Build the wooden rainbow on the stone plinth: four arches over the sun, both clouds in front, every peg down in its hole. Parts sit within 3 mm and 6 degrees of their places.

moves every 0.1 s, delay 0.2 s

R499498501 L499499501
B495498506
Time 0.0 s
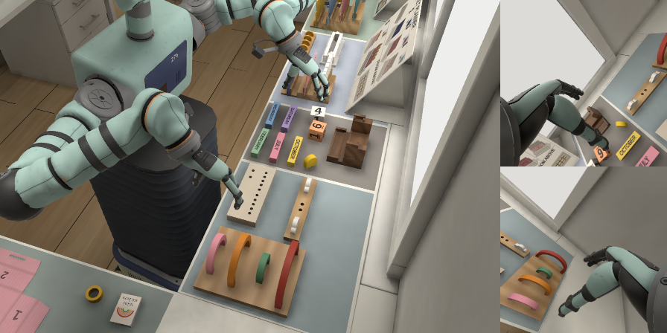C549 R480680386500600500587500451081t513490603i518589604m503589605e395661373 L532685468499600500413500550081t513510603i518411604m503410605e538657548

B483492520
B471485536
B464481545
B465481543
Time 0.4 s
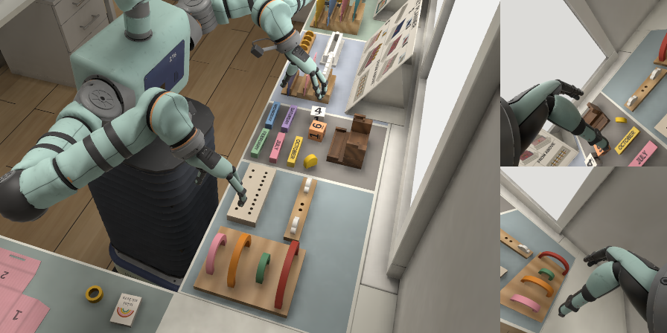C549 R481680389499600501589501455081t513490603i518589604m503589605e394661372 L530686473499600500411499546081t513510603i518411604m503410605e533657551

B474486532
B488494514
L512504500
hold
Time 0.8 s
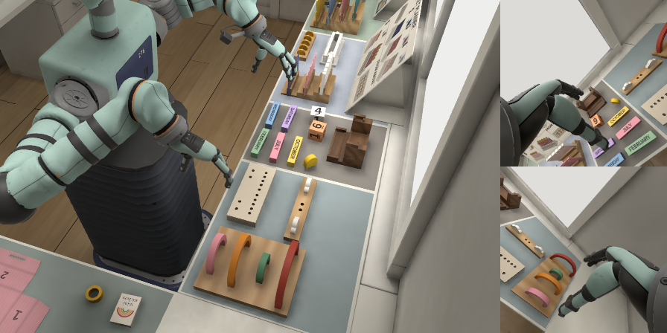C549 R474678397501600500594499465081t513490603i518589604m503589605e395661370 L513684485501600500407501536081t513510603i518411604m503410605e511657565

R503499503
hold
hold
hold
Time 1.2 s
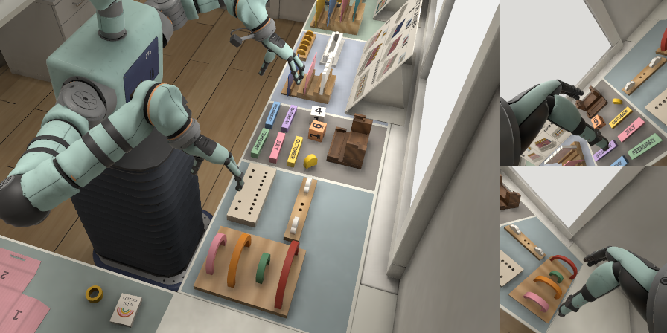C549 R478680397499600500594501465081t513490603i518589604m503589605e395661370 L517686485499600500407499536081t513510603i518411604m503410605e510657565

hold
hold
hold
R503502506500501500500t500502501i500498501m500497500 L501500507500498500500
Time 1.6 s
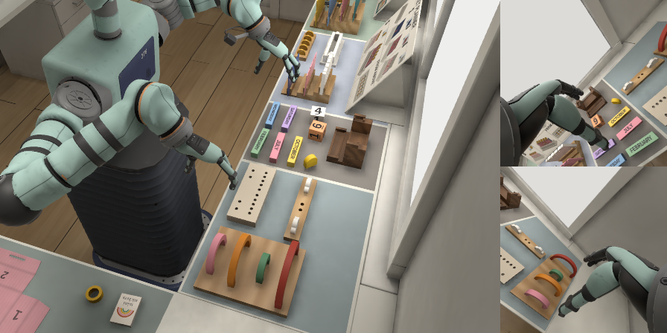C549 R477680396500600501594500465081t513490603i518589604m503589605e395661370 L515685485500600500407500536081t513510603i518411604m503410605e510657565

R506506512500503500500t500508501i500492501m500492500 L502502514500496500500
R514513520500506500500t500511501i500489501m500488500 L508508525500494500500
R523520528500508500500t500513500i500488500m500488500 L515513534500491500500
R528523534499509500500t500512500i500489500m500488500 L519515539500489500500
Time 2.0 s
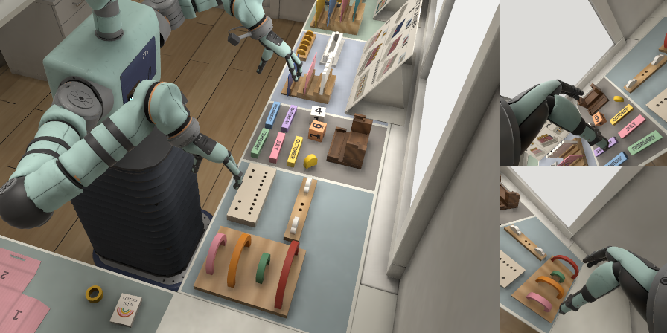C549 R481684401499600501592501460073t513497605i518581606m503582605e403664369 L518687491499600500405500530081t513510603i518411604m503410605e509658571

R529525536499510499500t500512500i500489500m500488500 L520516542500488500500e491514532
R528525536500510499500i500488500m500488500 L519516543500488500500
R527525535500510499500t500506500i500496500m500495500 L519515542500488500500
R526524535500510499500t500504500i500495500m500495500 L519514542500487499500
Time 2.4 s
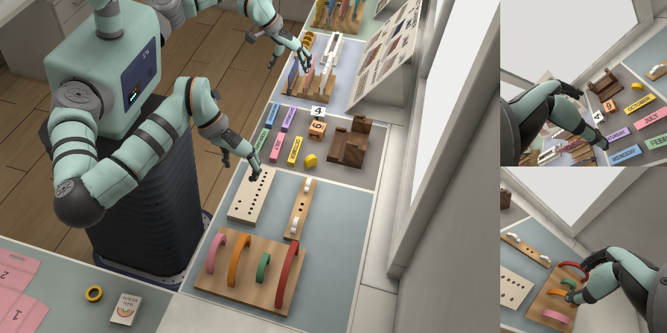C549 R493694414499600500586501448048t513509605i518569606m503570605e420667372 L527694506499600499401499515081t513510603i518411604m503410605e506662582

R527524535500510499500t500504500e546511528 L519516543500487499500
R528524535500510499500t499500500i500499500m500499500 L519516541501488500500
R528526535500510500500t500508499i500494499m500497499 L517515539501489500500
R527527533500510500500t500502500i500499500m500499500 L513512531500490500500
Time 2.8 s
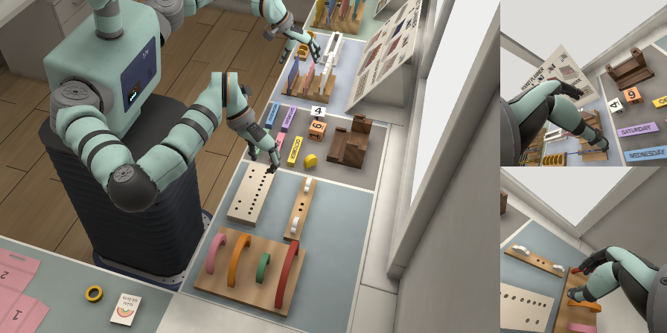C549 R508707431500600500575500434037t513514605i518563606m503563605e446671386 L537703527499600499400499494081t513510603i518411604m503410605e498666599

R526526533501510499500t501506499i500495499m500497499 L509508521500492499500
R526525533501511499500t500498500i500502500m500501500e529517541 L505505514501495499500
R526525532501510499500 L503502508
R527525532501510499500 L501500504500500500500
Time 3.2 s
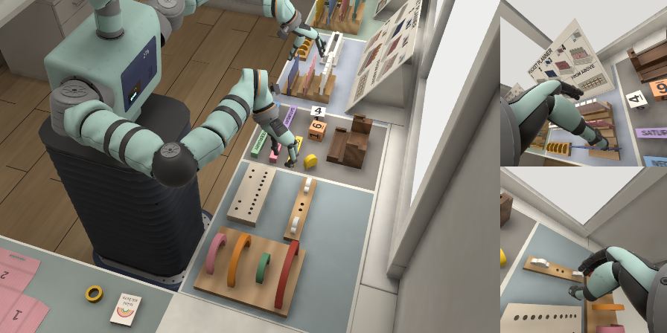C549 R519718445499600500565500424030t513518604i518560605m503561605e459673399 L542708537500600499402500482081t513510603i518411604m503410605e494667604

R527525532500510499500
R526525533500510499500
R524524532501510498500
R519521525501508498500
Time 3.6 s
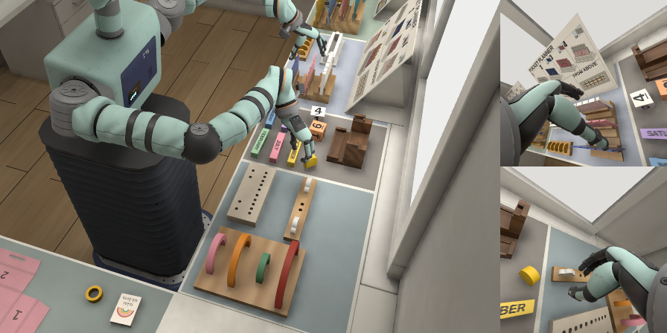C549 R534731461499600499551500414034t513516604i518562605m503563605e471682427 L543708539500600499402500482081t513510603i518411604m503410605e493667605

R513517517501506499500
R507513509501503499500
R503510503
R500505500
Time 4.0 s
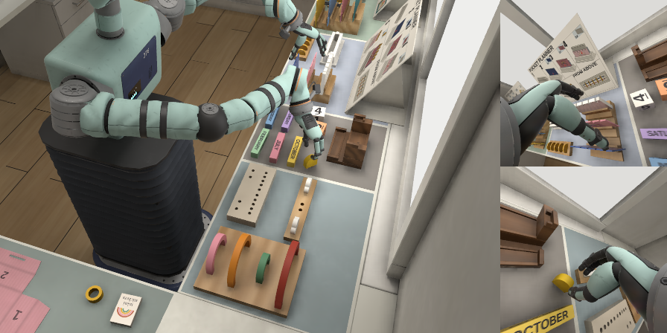C549 R541738470499600499542500409034t513516604i518562605m503563605e473686442 L543708539500600499402500482081t513510603i518411604m503410605e493667605

R499501499
hold
hold
hold
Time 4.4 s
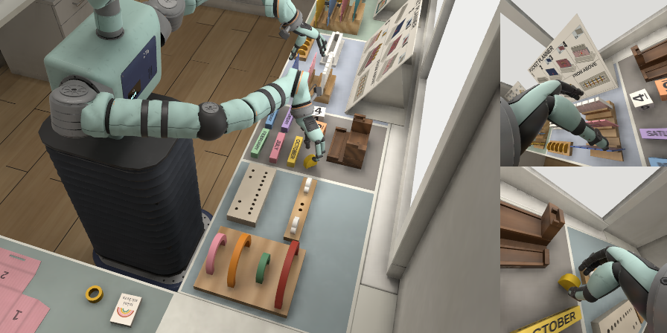C549 R542741470500600500542500409034t513516604i518562605m503563605e473688446 L543708539500600499402500482081t513510603i518411604m503410605e493667605

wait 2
R497497499 L497497498
R496497498
L498497499
hold
R498498500
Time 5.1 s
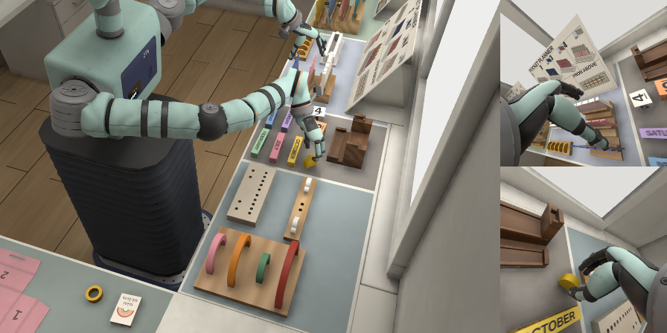C549 R542741470500600500542500409034t513516604i518562605m503563605e473688445 L543708539500600499402500482081t513510603i518411604m503410605e493667605

hold
R498501499
R497506497
R496510497501500500500
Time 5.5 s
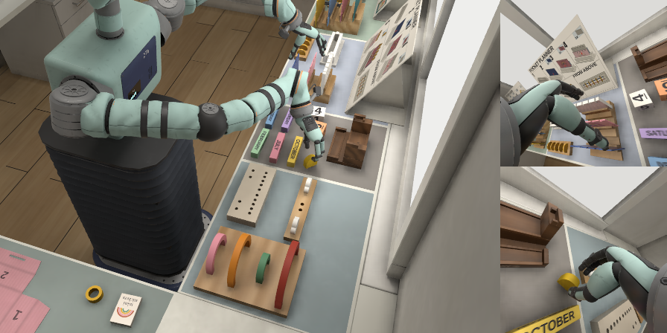C549 R542741470500600500542500409034t513516604i518562605m503563605e473688445 L543708539500600499402500482081t513510603i518411604m503410605e493667605

R497513499
R498511500
hold
hold
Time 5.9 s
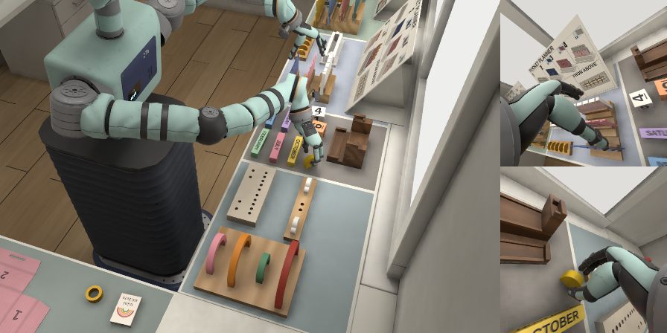C549 R541746470500600501542501409034t513516604i518562605m503563605e472690444 L543708539500600499402500482081t513510603i518411604m503410605e493667605

R498498499 L498498499
hold
Rt501506501i501497501m500497501
Rt500508500i501493499m500493498
Rt501511499i501493499
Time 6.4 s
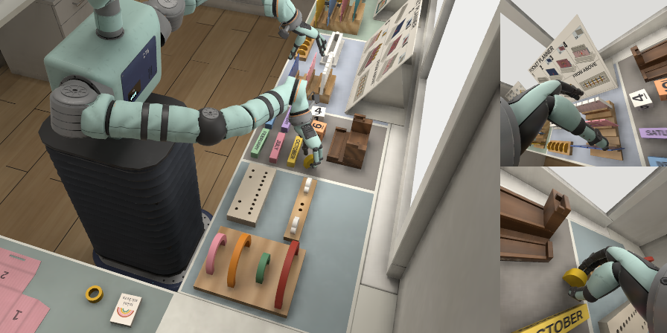C549 R541747470500600501542501409033t513517604i518562605m503563605e472691445 L543708539500600499402500482081t513510603i518411604m503410605e493667605

Rt501512498i501493499m500493498
Rt502512497i500493498m500493497
Rt502511498i500493498m500493497
Rt501511497i499493498m500493497
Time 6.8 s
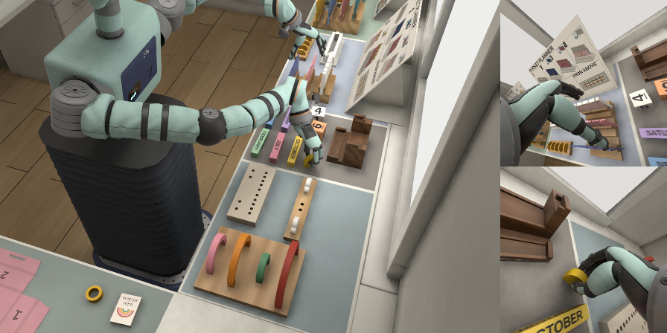C549 R541747470500600501542501409015t514528604i519555605m503555603e472691445 L543708539500600499402500482081t513510603i518411604m503410605e493667605

Ri499493498m500494497
Rt499512496m500494497
Rt499513496
hold
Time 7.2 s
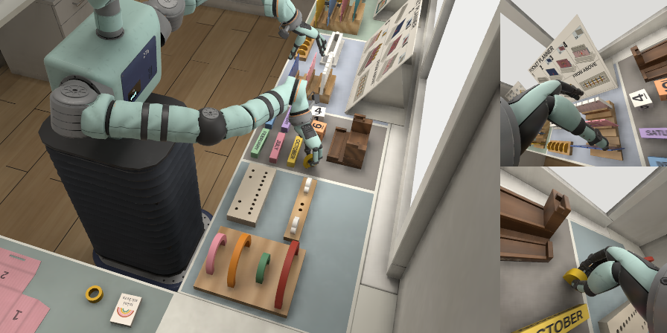C549 R541747470500600501542501409011t514529604i519553604m503552601e472691445 L543708539500600499402500482081t513510603i518411604m503410605e493667605

hold
R499492499
R497485498500499500500
R489485492500494500500
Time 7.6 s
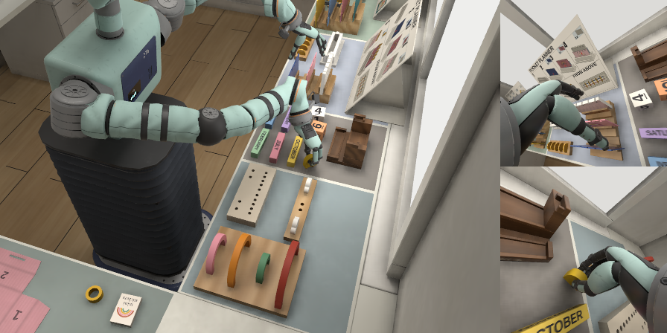C549 R541747470500600501542501409011t514529604i519553604m503552601e472691445 L543708539500600499402500482081t513510603i518411604m503410605e493667605

R481488486501489500500
R475491481502486501500
R472493478503483502500
R471494478503482502500
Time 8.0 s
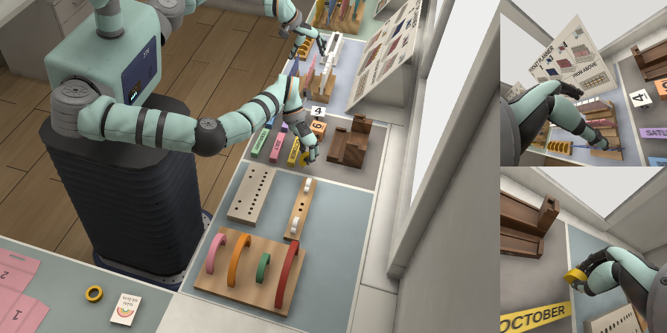C549 R536741466500600502553501415011t514529604i519553604m503552601e472689433 L543708539500600499402500482081t513510603i518411604m503410605e493667605

R472495479502483502500
R473495478502483502500
R472495478502482502500
R472495478502482502500
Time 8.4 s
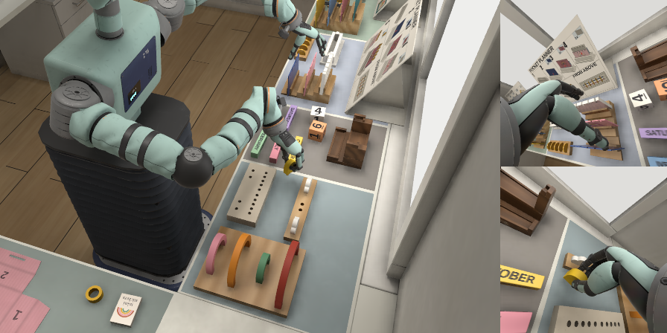C549 R523739457498600505573505432011t514529604i519553604m503552601e465689411 L543708539500600499402500482081t513510603i518411604m503410605e493667605

R472496478502482502500
R474496479502482502500
R477497482502483502500
R481499486502486502500
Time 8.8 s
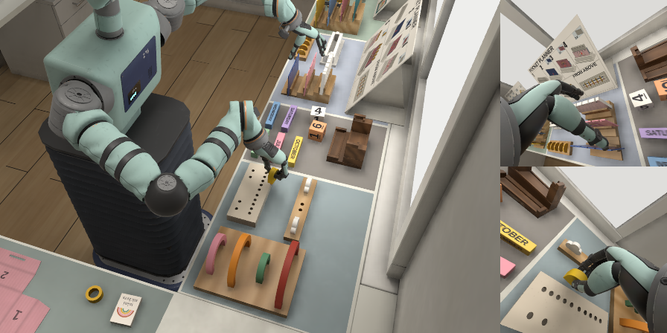C549 R511738447495600507589508455011t514529604i519553604m503552601e453690394 L543708539500600499402500482081t513510603i518411604m503410605e493667605

R485500490502490501500
R489502493501495501500
R493504495
R496503497
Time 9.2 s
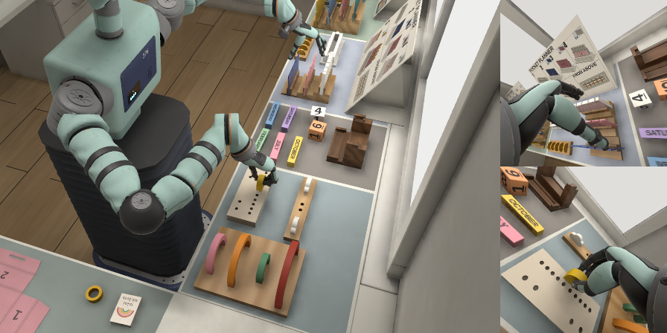C549 R503738442492599508596510473011t513529604i519553604m503552601e442691384 L542708539500600499402500482081t513510603i518411604m503410605e493667605

hold
hold
hold
hold
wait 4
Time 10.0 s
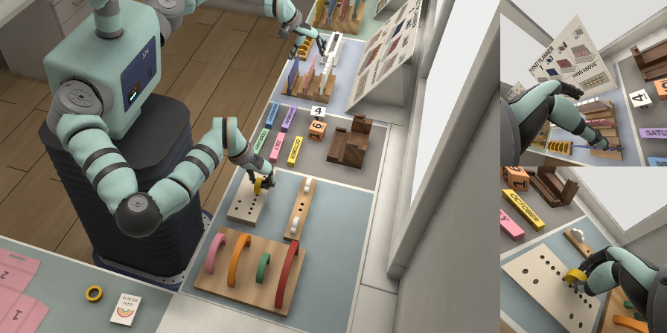C549 R502739441491599508596511473011t513529604i519553604m503552601e440692382 L543708539500600499402500482081t513510603i518411604m503410605e493667605

hold
R500499501
hold
R499498500
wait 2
R498501500500500499500
R497503501501501498500
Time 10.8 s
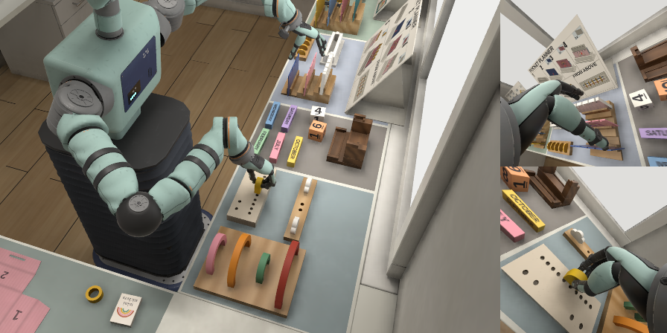C549 R503739441491599508596511473011t513529604i519553604m503552601e440692383 L543708539500600499402500482081t513510603i518411604m503410605e493667605

R497504501501502498500
R498504500
R499504500
R499504500
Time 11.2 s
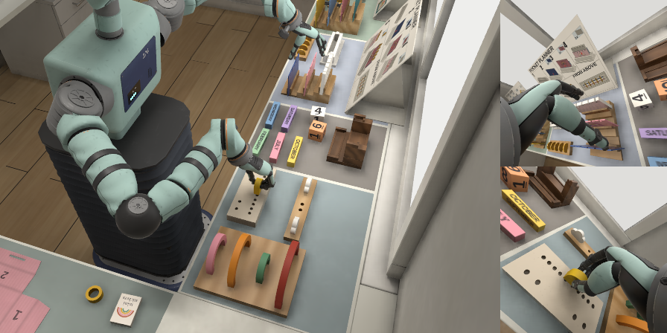C549 R502741441493599509595509472011t513529604i519553604m503552601e440693383 L543708539500600499402500482081t513510603i518411604m503410605e493667605

R499504500
R499503500
hold
hold
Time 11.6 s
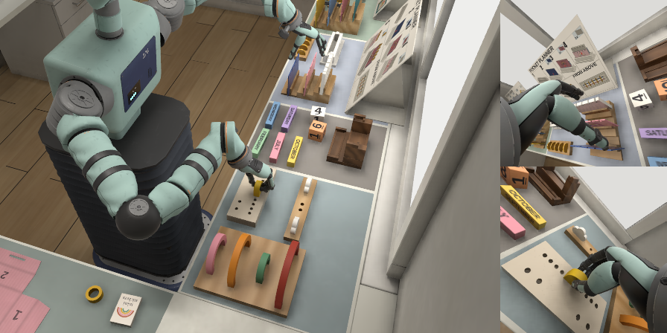C549 R502743441493599509595509472011t513529604i519553604m503552601e439695383 L543708539500600499402500482081t513510603i518411604m503410605e493667605

Rt500510497i500495498m500496498
Rt500504499i500498499m500498499
Rt500499500i500501500m500501500
R498498500t500499500
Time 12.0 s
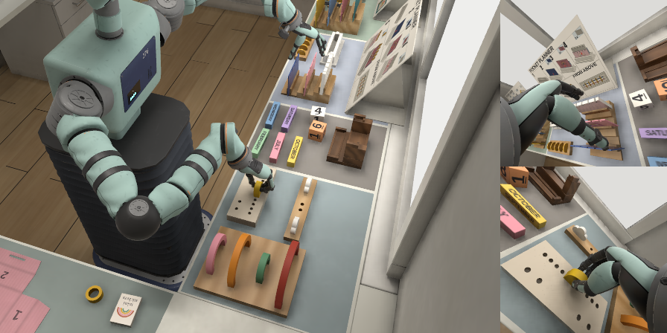C549 R502744441493599509595509472011t513528604i519553604m503552601e439695383 L542708539500600499402500482081t513510603i518411604m503410605e493667605

R499492500t500498499i500502500m500502500
R502485500t500498499i500503500m500502500
R510477502t500494500i500506501m500506501
R520475504499501499500t500490500i500507501m500509502
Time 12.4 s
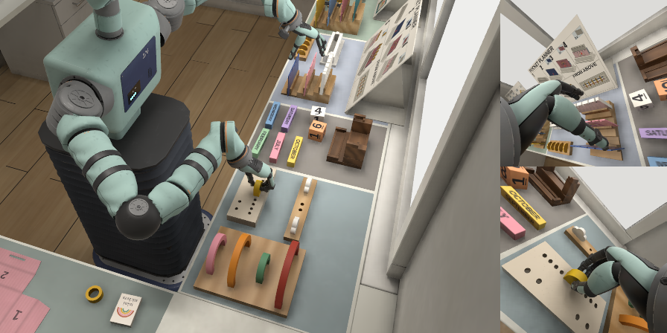C549 R502742441493599509595509472015t513526604i519555604m503554601e439695383 L543708539500600499402500482081t513510603i518411604m503410605e493667605

R533486506497502498500t500492501i499505501m500508503
R543500507496503497500m501504503
R546506508496503497500t500498500
R544508509496502496500i500501500
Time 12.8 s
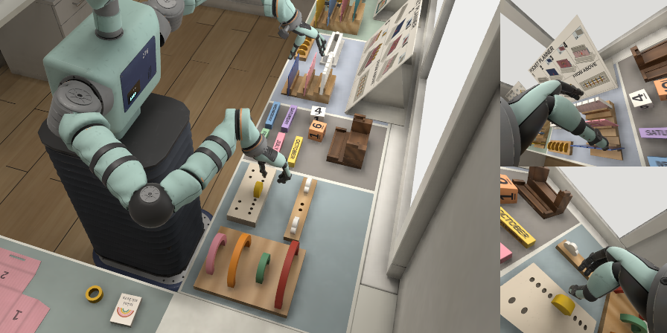C549 R514735443495600506595507469032t513518604i518561605m503562604e446690387 L542708539500600499402500482081t513510603i518411604m503410605e493667605

R537508508497502496500t500499500i500501500
R528506506497502497500
R516506503498501497500
R506507500
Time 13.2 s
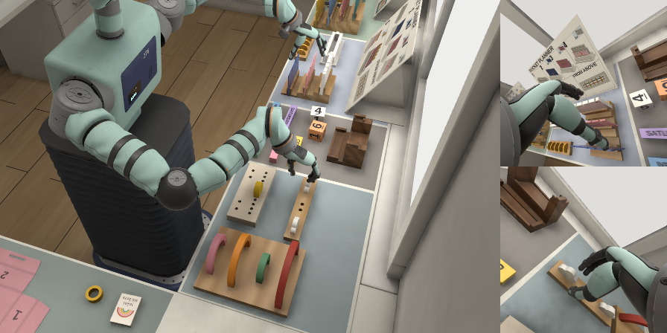C549 R533739446498600501594503465034t513516604i518562605m504562605e457693400 L543708539500600499402500482081t513510603i518411604m503410605e493667605

R501504498
hold
R499499500
hold
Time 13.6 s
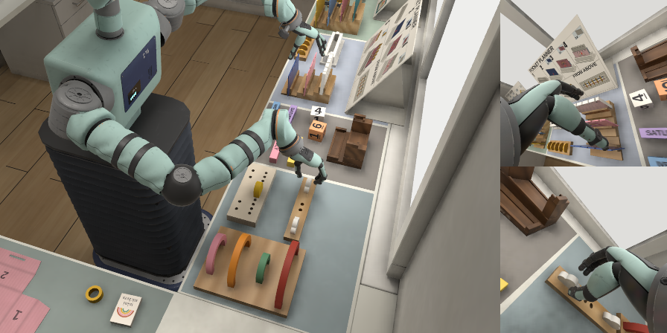C549 R536741446500600500594500465034t513516604i518563605m504562605e459695403 L543708539500600499402500482081t513510603i518411604m503410605e493667605

hold
hold
R499502499
R499507498
R498510499
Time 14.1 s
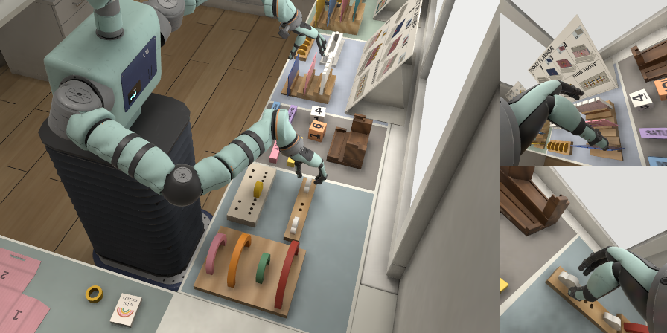C549 R537742446500600500594500465034t513516604i518563605m504562605e459695404 L543708539500600499402500482081t513510603i518411604m503410605e493667605

R498511499
hold
R499500500
hold
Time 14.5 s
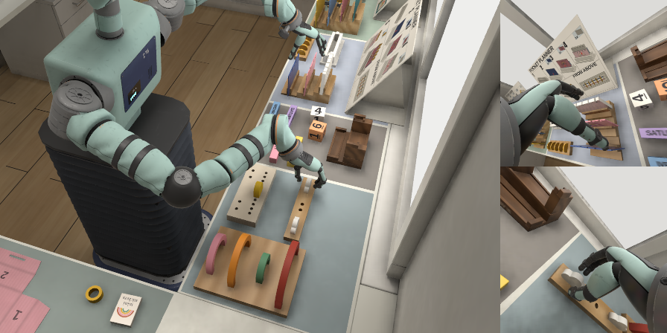C549 R536746446500600500594500465034t513516604i518563605m504562605e459698404 L543708539500600499402500482081t513510603i518411604m503410605e493667605

hold
Rt501507500i500497500m500496500
Rt500507501i501497501m499497501
R498499499t501512499i501493499m500493498
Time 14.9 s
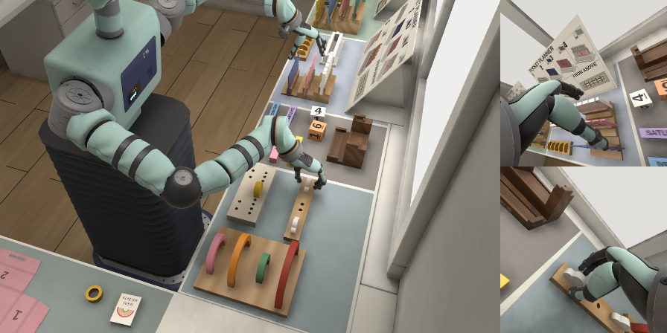C549 R537747446500600500594500465034t513516604i518563605m504562605e459698404 L543708539500600499402500482081t513510603i518411604m503410605e493667605

Rt501512498i501493499m500493498
Rt501513497i500493498m500493497
Rt502512497i500493498m500493497
Rt502511497i499493498m500493497
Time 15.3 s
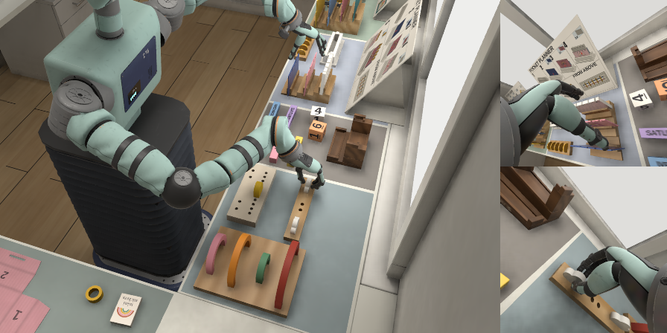C549 R536747446500600500594500465014t514529604i519555604m503555604e459698404 L543708539500600499402500482081t513510603i518411604m503410605e493667605

Rt501512496i499493498
Rm501494497
Rt500513495i500493498m501494497
hold
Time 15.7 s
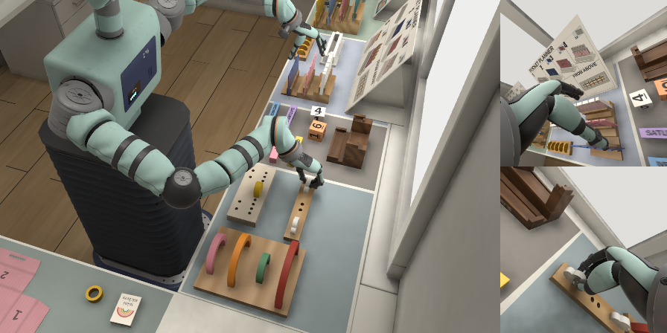C549 R536747446500600500594500465007t515532603i519552604m503551602e459698404 L543708539500600499402500482081t513510603i518411604m503410605e493667605

hold
R499491499
R497484500
R482484505501499500500
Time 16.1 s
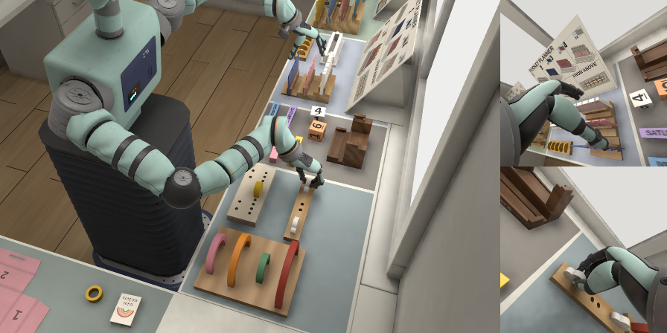C549 R536746446500600500594500465007t515532603i520552604m504551602e459698404 L543708539500600499402500482081t513510603i518411604m503410605e493667605

R465488509502498500500
R455491510502498500500
R450492512501497500500e488497482
R450494513502497500500e489496485
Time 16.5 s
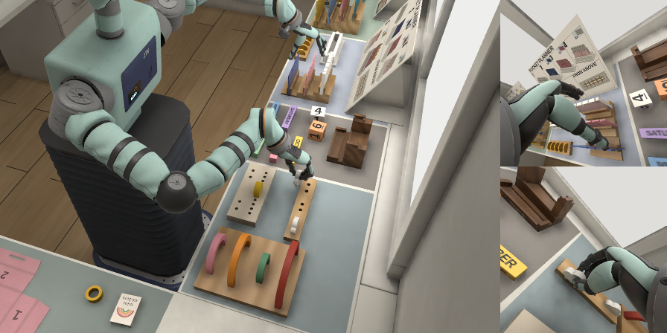C549 R527741449501600502594500467007t515532604i520552604m504551602e456696400 L543708539500600499402500482081t513510603i518411604m503410605e493667605

R453495513502497500500
R459497511501497501500
R466500509501498501500
R477504506501499501500
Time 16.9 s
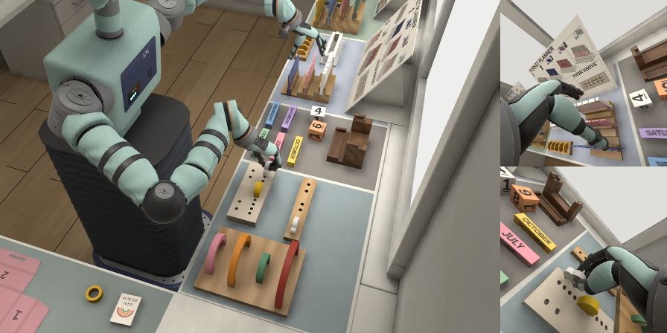C549 R506738455503600504596499471007t515532604i520552604m504551602e451695393 L542708539500600499402500482081t513510603i518411604m503410605e493667605

R487506503
hold
R498500500
hold
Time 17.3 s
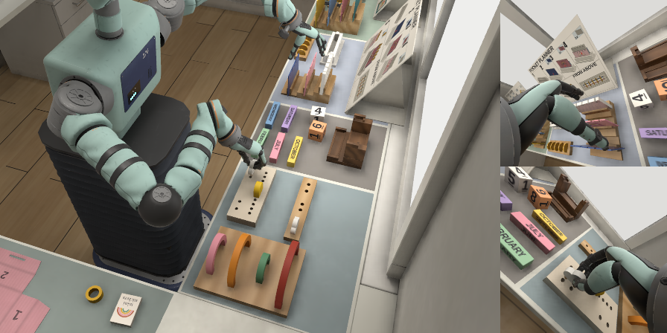C549 R498740458502600505596500473007t515532604i520552604m504551602e449696391 L543708539500600499402500482081t513510603i518411604m503410605e493667605

R498499500
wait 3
R499500500501500500500
R498502500501500501500
R498503500501500501500
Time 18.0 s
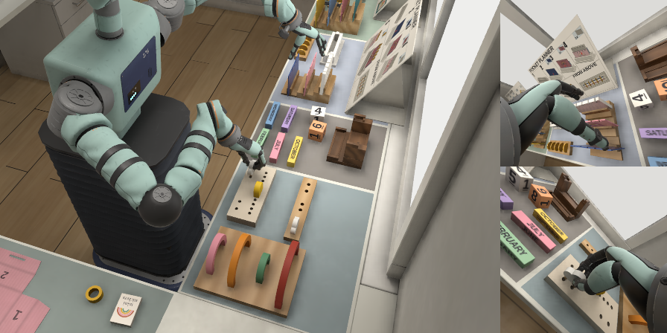C549 R498741458501600505596500473007t515532604i520552604m504551602e449697391 L543708539500600499402500482081t513510603i518411604m503410605e493667605

R498504500
R498504499501500500500
R498504499
R499504500
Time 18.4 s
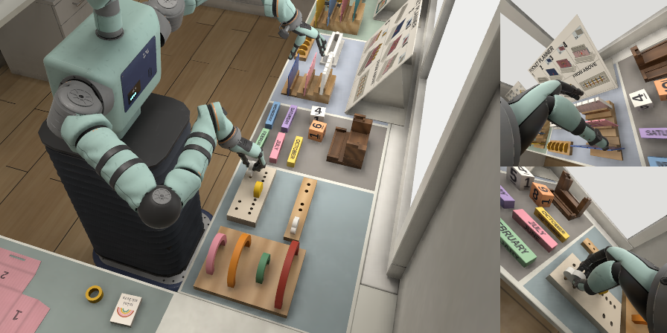C549 R497742458500600507596502473007t515532604i520552604m504551602e448698391 L543708539500600499402500482081t513510603i518411604m503410605e493667605

R499504500
R499503500
hold
hold
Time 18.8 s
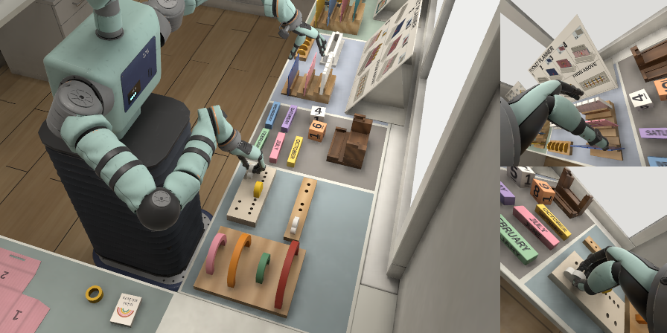C549 R497745458500600507596502473007t515532604i520552604m504551602e448700391 L543708539500600499402500482081t513510603i518411604m503410605e493667605

Rt500508497i499496499m500496499
Rt500502500i500499500m500499500
Rt500499500i500501500m500501500
Rt500499500i500501500m500501500
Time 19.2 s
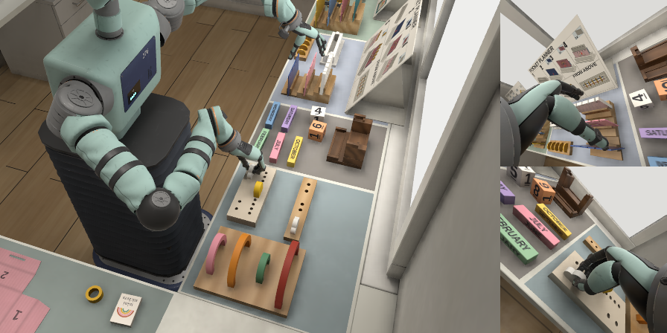C549 R497745458500600507596502473007t515532604i519552604m504551602e448700391 L542708539500600499402500482081t513510603i518411604m503410605e493667605

Rt500498500i500502500m500502500
Rt500498500i500503500m500503500
Rt500490500i500507500m500508501
Rt499490500i499507501m500508502
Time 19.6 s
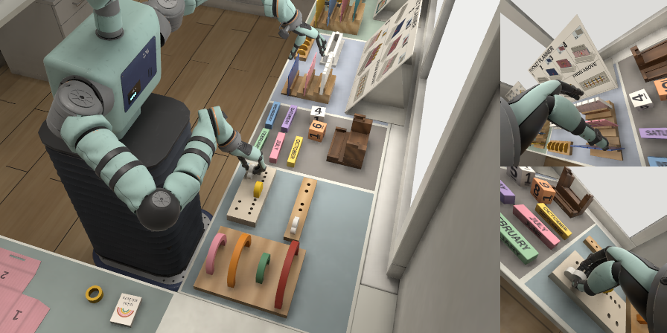C549 R497745458500600507596502473012t514529604i520554604m504553602e448700391 L543708539500600499402500482081t513510603i518411604m503410605e493667605

Rt499491500i499505501
Ri499501501m499502502
Rt499497500
Ri499500500
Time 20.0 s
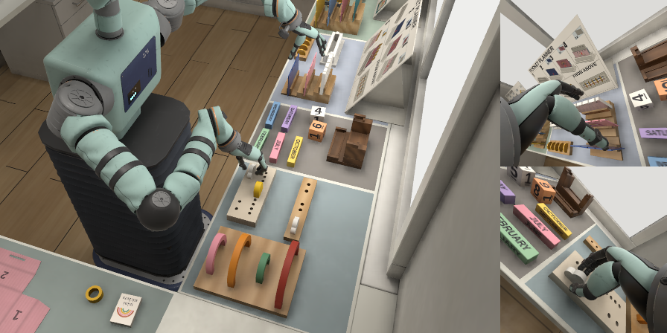C549 R497745458500600507596502473028t514521604i519561605m504561604e448700391 L543708539500600499402500482081t513510603i518411604m503410605e493667605

R498496500
R498489499
R501481495
R508475485499501500500
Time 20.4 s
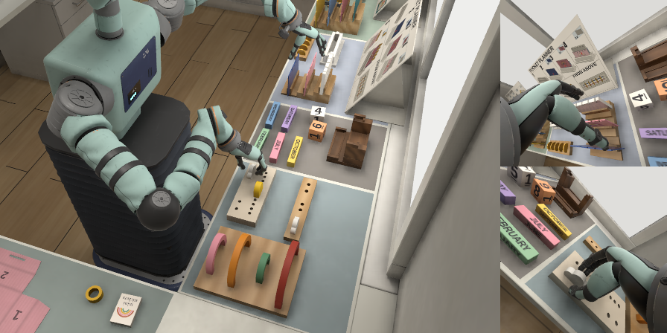C549 R497743458500600507596502473031t513518604i518561605m503561605e448699391 L543708539500600499402500482081t513510603i518411604m503410605e493667605

R515475474499502500500
R522486463499502500500
R525498457498502500500
R526504455498502500500
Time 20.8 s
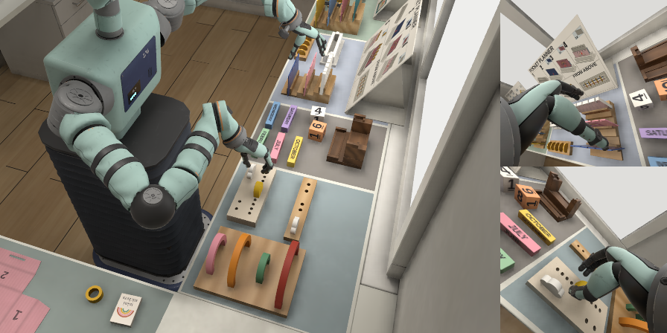C549 R502735449500600506596501471031t513518604i518561605m503561605e446693388 L543708539500600499402500482081t513510603i518411604m503410605e493667605

R527505455498502500500
R527505457497503499500
R525504459497503499500
R522504464498502499500
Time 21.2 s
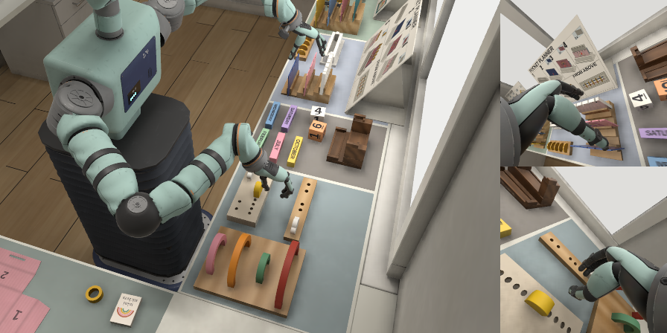C549 R516737427499600503594501467031t513518604i518561605m503561605e439692382 L543708539500600499402500482081t513510603i518411604m503410605e493667605

R517505472
R510506483499501500500
R504506492
R501503498
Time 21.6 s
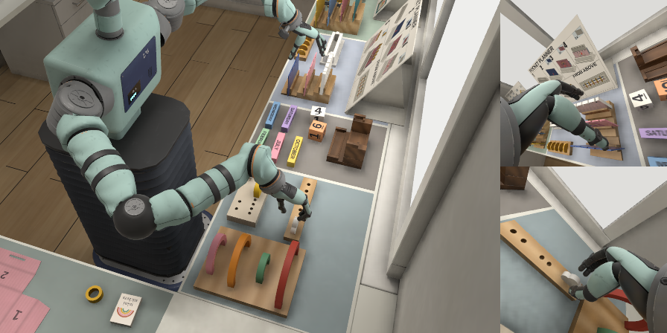C549 R523740415499600501594501465031t513518604i518561605m503561605e439693382 L543708539500600499402500482081t513510603i518411604m503410605e493667605

hold
hold
hold
hold
R500503500500499499500
